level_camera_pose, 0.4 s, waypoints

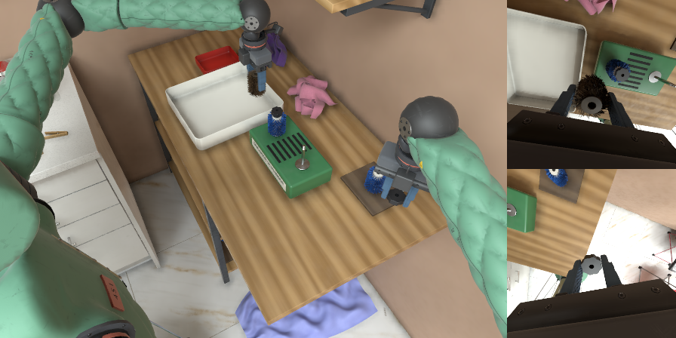R 266 663 450, 0 100 0, 86 0 -50, 34. L -21 734 922, 0 100 0, 45 0 -89, 57. Camera 974, -3 78 62, 100 4 0
R566666362500600500586500450034 L495683481500600500545500411057

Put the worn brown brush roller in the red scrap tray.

R566666363500600500586500450024 L476686515500600500545500411052
